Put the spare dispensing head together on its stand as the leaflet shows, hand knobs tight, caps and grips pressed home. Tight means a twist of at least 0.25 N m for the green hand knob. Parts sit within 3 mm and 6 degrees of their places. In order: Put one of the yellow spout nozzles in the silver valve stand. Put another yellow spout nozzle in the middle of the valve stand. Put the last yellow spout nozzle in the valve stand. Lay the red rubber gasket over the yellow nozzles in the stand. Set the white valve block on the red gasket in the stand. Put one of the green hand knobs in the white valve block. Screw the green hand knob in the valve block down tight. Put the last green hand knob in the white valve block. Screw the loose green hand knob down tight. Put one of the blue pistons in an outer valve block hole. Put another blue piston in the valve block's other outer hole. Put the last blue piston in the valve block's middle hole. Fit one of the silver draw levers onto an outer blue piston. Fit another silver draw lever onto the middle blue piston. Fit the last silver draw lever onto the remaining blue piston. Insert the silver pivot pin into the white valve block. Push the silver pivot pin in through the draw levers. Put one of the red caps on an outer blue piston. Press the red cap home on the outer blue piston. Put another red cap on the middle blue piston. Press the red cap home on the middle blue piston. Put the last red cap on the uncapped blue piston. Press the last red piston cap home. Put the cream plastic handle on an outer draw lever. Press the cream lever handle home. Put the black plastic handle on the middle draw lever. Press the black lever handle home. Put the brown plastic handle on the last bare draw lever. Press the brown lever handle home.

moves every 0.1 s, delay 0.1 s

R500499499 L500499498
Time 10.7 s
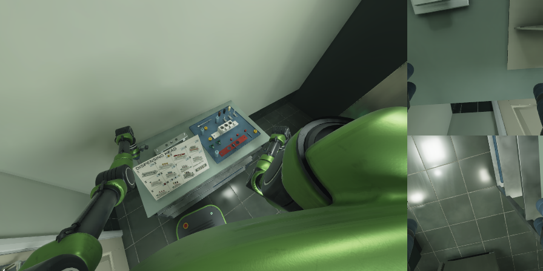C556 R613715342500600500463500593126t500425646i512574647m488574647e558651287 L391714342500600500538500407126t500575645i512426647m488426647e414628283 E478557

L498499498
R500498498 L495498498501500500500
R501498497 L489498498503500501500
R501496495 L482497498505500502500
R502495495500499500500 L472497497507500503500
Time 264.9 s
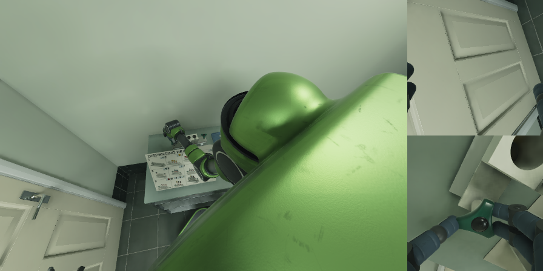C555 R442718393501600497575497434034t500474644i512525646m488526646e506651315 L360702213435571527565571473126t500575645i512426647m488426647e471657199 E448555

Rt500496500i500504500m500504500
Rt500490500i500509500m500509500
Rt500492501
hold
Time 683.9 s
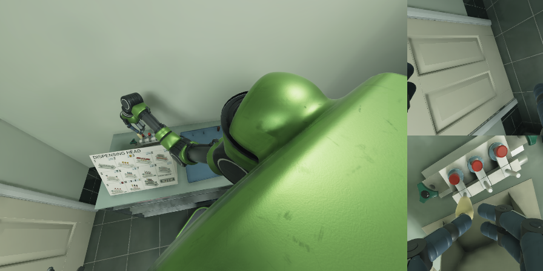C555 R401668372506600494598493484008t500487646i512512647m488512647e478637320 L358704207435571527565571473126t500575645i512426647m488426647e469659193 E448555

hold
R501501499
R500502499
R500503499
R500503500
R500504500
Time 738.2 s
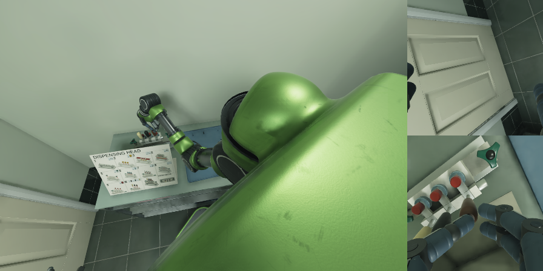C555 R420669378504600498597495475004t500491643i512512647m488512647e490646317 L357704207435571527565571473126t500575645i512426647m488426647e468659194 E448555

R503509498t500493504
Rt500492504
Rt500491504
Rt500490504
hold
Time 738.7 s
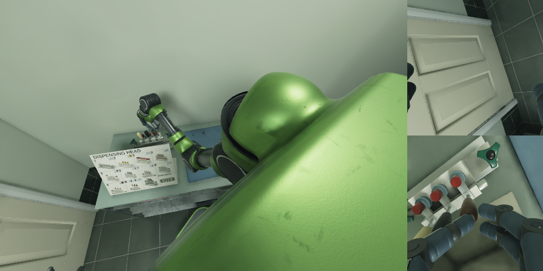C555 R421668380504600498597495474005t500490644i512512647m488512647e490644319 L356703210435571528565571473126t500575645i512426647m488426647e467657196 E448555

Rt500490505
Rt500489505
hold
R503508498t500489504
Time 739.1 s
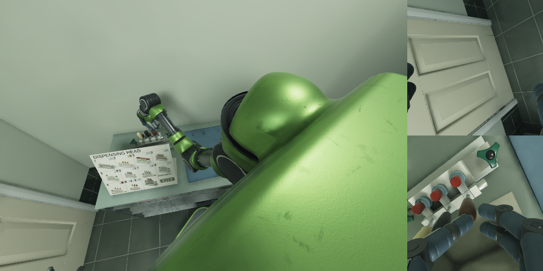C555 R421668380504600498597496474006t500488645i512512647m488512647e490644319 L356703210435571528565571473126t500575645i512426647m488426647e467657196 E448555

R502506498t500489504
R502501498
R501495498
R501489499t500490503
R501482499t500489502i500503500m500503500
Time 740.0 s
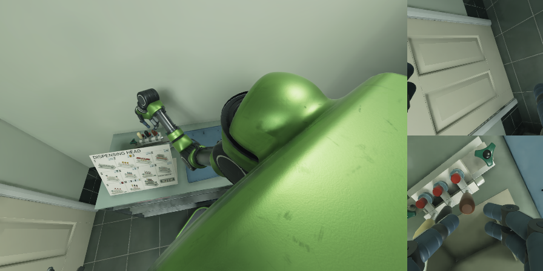C555 R421661377506600497597494475025t500476647i512518647m488518647e488643319 L358704207435571527565571473126t500575645i512426647m488426647e469658193 E448555

R500485499t500492499i500512500m500512500
R500489500t500484500i500518500m500518500
Rt500477500i500524500m500524500
Rt500473500i500527500m500527500
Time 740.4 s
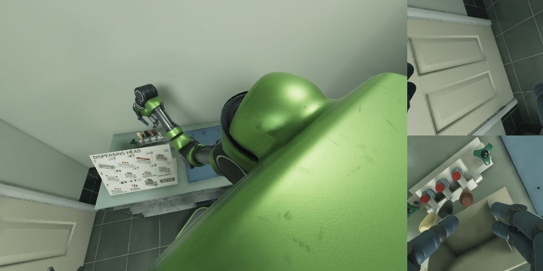C555 R421656377506600497597494475048t500467646i512532647m488532647e487642320 L357704207435571527565571473126t500575645i512426647m488426647e468659193 E448555

Rt500478499i500522499m500522499
Ri500514499m500514499
hold
hold
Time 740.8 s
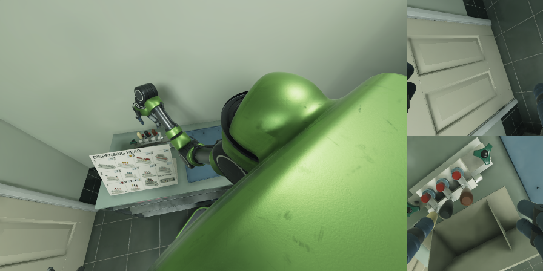C555 R421656377506600497597494475097t500442645i512556647m488556647e487642320 L357704207435571527565571473126t500575645i512426647m488426647e468659193 E448555

hold
R503500500501499501500t500505500i500496500m500495500
R506501501t500513500i500488500m500487500
R511503503502497503500i500488500
R515504504503495505500t500512500i500488500m500488500
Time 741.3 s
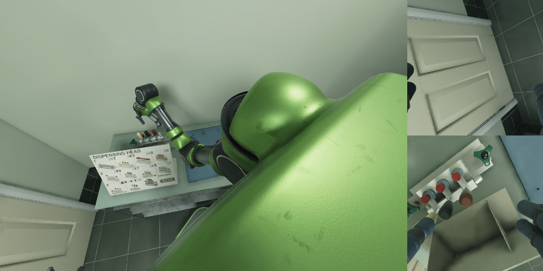C555 R422656377505600498597495476080t500451645i512549647m488548646e488643320 L357704207435571527565571473126t500575645i512426647m488426647e468659193 E448555

R520506505504492508500t500512500i500488500m500488500
R524507507506491510500t500512500i500488500m500488500
R527509507507489511500t500512500i500488500m500488500
R527511507508488512500t500505500i500495500m500495500
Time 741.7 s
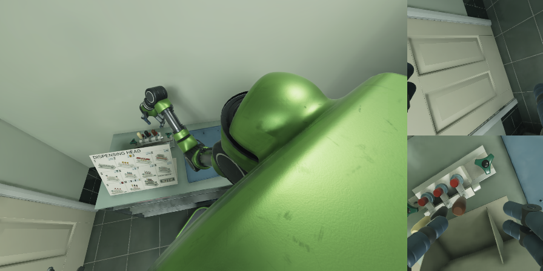C555 R429659380495600504599506486053t500464645i512535647m488535646e496648317 L357704207435571527565571473126t500575645i512426647m488426647e468659193 E448555

R525512506508486513500t500505500i500495500m500495500
R522515505508486514500t500505500i500495500m500495500
R519517504507486515500
R517521503506487516500t500505500i500495500m500495500
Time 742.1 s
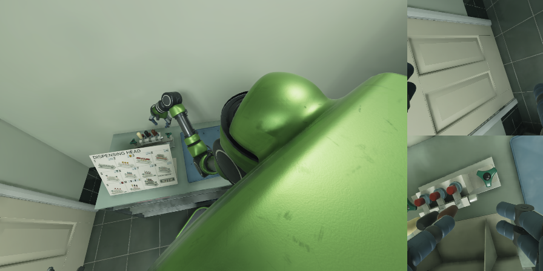C555 R436663382478597511598522502042t500470645i512530647m488529647e505652311 L357704207435571527565571473126t500575645i512426647m488426647e468659193 E448555

R512526502505488516500t500505500i500495500m500495500
R508531501504489516500t500505500i500495500m500495500
R504535501503492515500t500505500i500495500m500495500
R502538500500494514500t500505500i500495500m500495500
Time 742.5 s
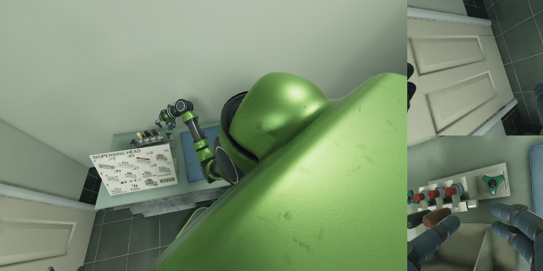C555 R438671385460591511591538516031t500476645i512524647m488523647e512654307 L356703209435571527565571472126t500575645i512426647m488426647e467657195 E448555

R499539500496496509500t500505500i500495500m500495500
R496539500493497503500t500505500i500495500m500495500
R495536500491498498500t500505500i500495500m500495500
R494533499491499496500t500505500i500495500m500495500
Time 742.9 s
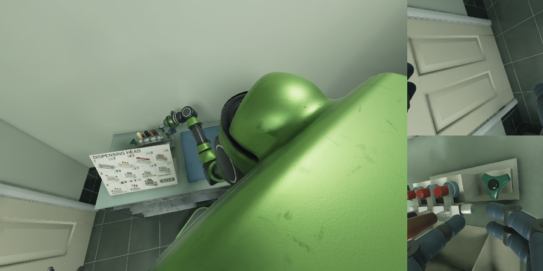C555 R437684385454589504588545517019t500482645i512519647m488518647e513654307 L356703210435571527565571472126t500575645i512426647m488426647e467657195 E448555

R495528498491499496500t500505500i500495500m500495500
R496523498493499497500t500505500i500495500m500495500
R498517499495499498500t500505500i500495500m500495500
R499511499496500498500t500505500i500495500m500495500
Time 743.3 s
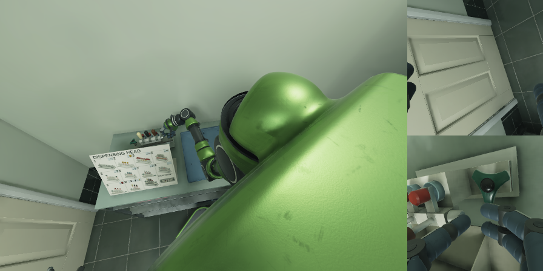C555 R435694382457590495589543514008t500488645i512513647m488512647e511654309 L357704207435571527565571473126t500575645i512426647m488426647e468659193 E448555

R500506499498500499500t500505500i500495500m500495500
Rt500505500i500495500m500495500
Rt500504500i500495500m500495500
Rt500501500i500499500m500499500
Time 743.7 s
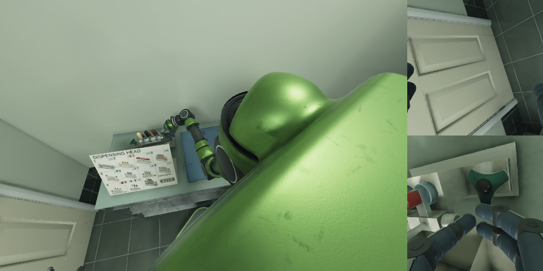C555 R436695384458591494590542513000t500493646i512508647m488507647e511653311 L356703209435571527565571472126t500575645i512426647m488426647e467657195 E448555

Rt500507497i500494498m500494498
Rt500516492i500488494m500488494
Rt500523486i500481490m500481490
Rt500522486i500482490m500482490
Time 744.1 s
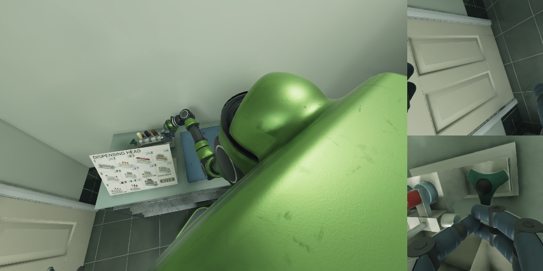C555 R436695384458591494590542513000t500499643i512504645m488503645e511653311 L356703209435571527565571472126t500575645i512426647m488426647e467657195 E448555

Ri500483491
hold
R500499499t500518488
R499498499
R498498498
R496497498
R495498497
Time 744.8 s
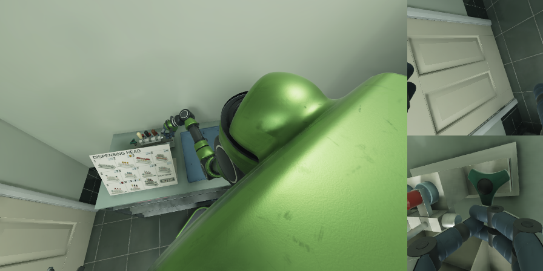C555 R435694384458591494590542513000t500501642i512502645m488502645e510653311 L356703209435571527565571472126t500575645i512426647m488426647e467657195 E448555

R494498497
R495499497
R495500498
R497500498
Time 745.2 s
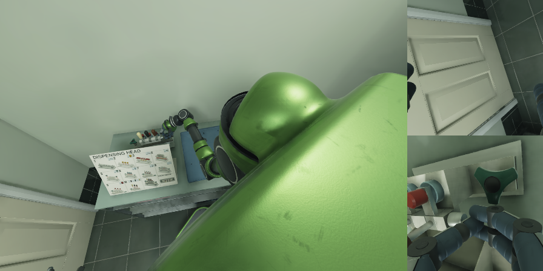C555 R433694383458591494590542513000t500501642i512502645m488502645e510652311 L356703209435571527565571472126t500575645i512426647m488426647e467657195 E448555

R498500498
R499499498
hold
hold
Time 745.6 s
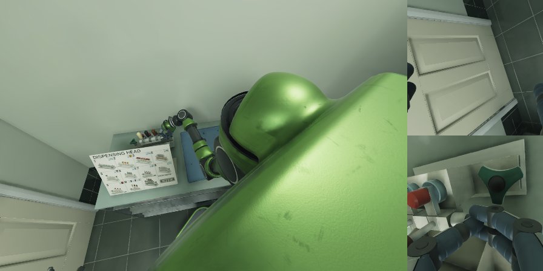C555 R432695381458591494590542514000t500501642i512502645m488502645e510654310 L357704207435571527565571473126t500575645i512426647m488426647e468659193 E448555

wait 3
R500499499
R499499498
R498499498
R497499499
R498499499
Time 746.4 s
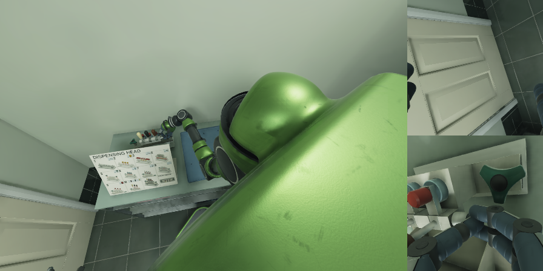C555 R432694383458591494590542513000t500501642i512502645m488502645e509652311 L356703209435571527565571472126t500575645i512426647m488426647e467657195 E448555

R498499499
Rt500517489
hold
hold
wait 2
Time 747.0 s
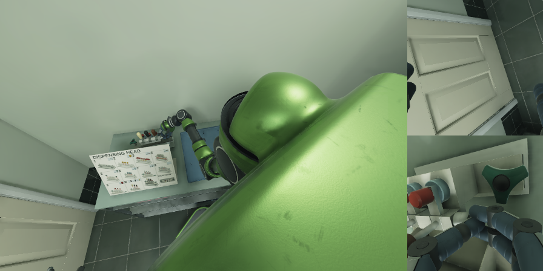C555 R431694383458591494590542513000t500502641i512502645m488502645e509652311 L356703209435571527565571472126t500575645i512426647m488426647e467657195 E448555

R498499499
R497499498
hold
R496499498
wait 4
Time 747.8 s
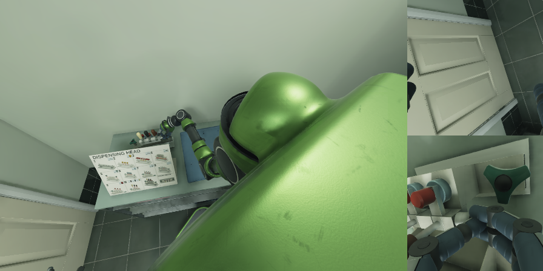C555 R430694383458591494590542513000t500504640i512502645m488502645e508652311 L356703209435571527565571472126t500575645i512426647m488426647e467657195 E448555

Rt500514491
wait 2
R499499499
R501499499500501500500
R506498500501502500500
R512496501502503501500
R519494503503504501500t500515490
R523489504504505502500
